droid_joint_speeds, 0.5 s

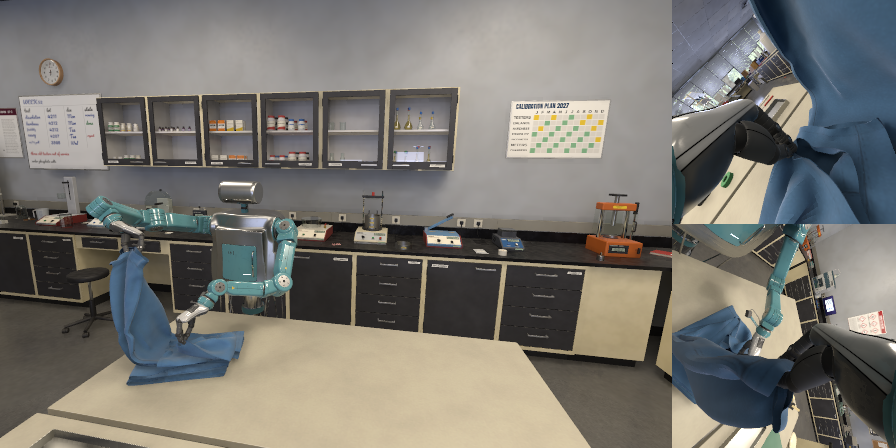R joints 107 16 -68 26 117 -99 -106, 612 -150 439, 36 24 -90, -49 87 4, 1, tips 15 36 125, 22 52 126, 5 53 127. L joints 46 13 -46 83 16 -57 27, 607 43 126, 22 -9 -97, -91 34 -24, 0, tips 11 -45 123, 21 -45 124, 1 -52 126. Torso joints 357. Base. Camera 1535 862 778, -96 -23 -18, -24 97 1

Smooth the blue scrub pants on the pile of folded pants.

[0.00, 0.00, 0.00, 0.00, 0.00, 0.00, 0.00, 1.00, 0.000, 0.000, 0.000, 0.000, 0.000, 0.000, 0.000, 0.000, 0.000, 0.03, -0.09, 0.01, -0.34, -0.07, 0.37, -0.04, 0.99, 0.000, 0.000, 0.000, 0.000, 0.000, 0.000, 0.000, 0.000, 0.000, 0.000, 0.000, 0.000, 0.000]
